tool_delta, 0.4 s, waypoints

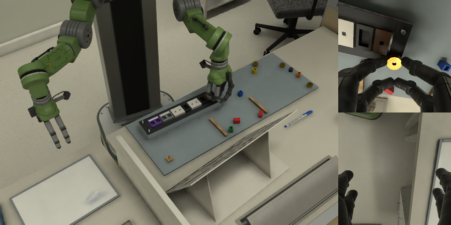R -421 1037 868, 0 100 0, 60 0 -80, 126, tips 18 -74 147, 18 74 147, -18 74 147, -18 -74 147. L 179 1060 1037, 10 99 -10, 71 0 70, 19, tips 19 17 146, 18 -19 146, -18 -7 143, -18 7 142. Base. Camera 1129, -1 74 67, 100 2 0

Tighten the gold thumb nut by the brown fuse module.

R500500500i500500500m500500500r500500500 L506512499486500400501t500500499i500500499m500500499r500501500 B500500500
